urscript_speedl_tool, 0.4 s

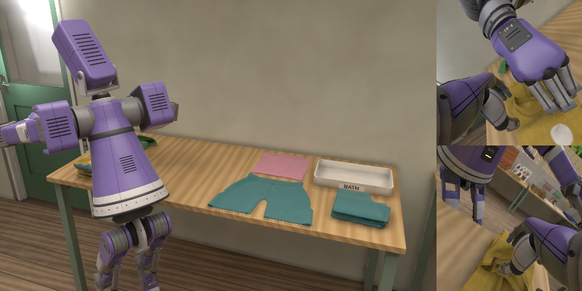R -563 739 1694, -1 100 -2, -37 -2 -93, 50, tips 15 14 125, 21 79 126, 4 80 126, -12 80 122. L -652 736 1735, -1 100 -1, -37 -1 -93, 51, tips 15 -14 124, 21 -80 125, 4 -80 125, -13 -80 122. Base. Camera 879, -1 39 92, 100 1 0

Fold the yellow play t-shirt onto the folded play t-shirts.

speedl(in_tool([0.011, -0.035, 0.029, -0.11, 0.00, 0.00]), a=5) # right
rq_move(121) # right
set_thumb([0.000, 0.000, 0.000]) # right
set_index([0.000, 0.000, 0.000]) # right
set_middle([0.000, 0.000, 0.000]) # right
set_ring([0.000, 0.000, 0.000]) # right
speedl(in_tool([-0.008, -0.054, 0.026, -0.05, 0.01, 0.00]), a=5) # left
rq_move(120) # left
set_thumb([0.000, 0.000, 0.000]) # left
set_index([0.000, 0.000, 0.000]) # left
set_middle([0.000, 0.000, 0.000]) # left
set_ring([0.000, -0.003, 0.000]) # left
set_base([0.000, 0.000, 0.000])
